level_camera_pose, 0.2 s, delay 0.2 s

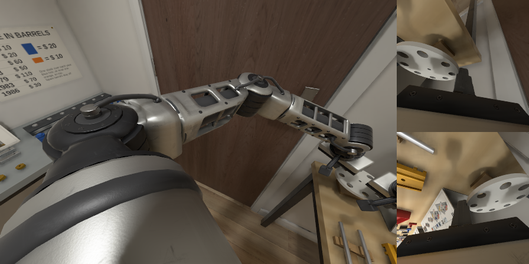R 544 408 145, 53 83 17, -32 0 95, 0. L 499 407 277, 53 83 19, -33 0 94, 0. Base. Head 58 42. Camera 1273, 0 67 74, 100 0 0
R636602286553583517468500595000 L625602319553583519467500594000 B500500500 E500500

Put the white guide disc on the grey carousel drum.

R623595287550583524456500590000 L608595318550583524456500590000
